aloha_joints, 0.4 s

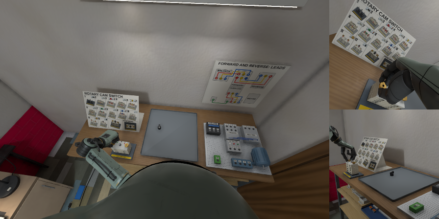R joints -66 12 90 -35 -89 68, 393 430 109, 0 0 -100, 99 -10 0, 15, tips 19 39 148, 32 72 149, 8 74 149, -13 52 68. Torso joints 843. Base. Camera 103 16 952, 60 13 -79, 21 -98 0
[-1.151, 0.213, 1.569, -0.611, -1.557, 1.193, 0.13, 0.019, 0.039, 0.148, 0.032, 0.072, 0.149, 0.008, 0.074, 0.149, -0.013, 0.052, 0.068, 0.843, 0.000, 0.000, 0.000]

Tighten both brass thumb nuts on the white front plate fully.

[-1.167, 0.261, 1.507, -0.643, -1.653, 1.350, 0.01, 0.023, 0.064, 0.139, 0.029, 0.061, 0.145, 0.008, 0.062, 0.144, -0.013, 0.052, 0.068, 0.843, 0.000, 0.000, 0.000]
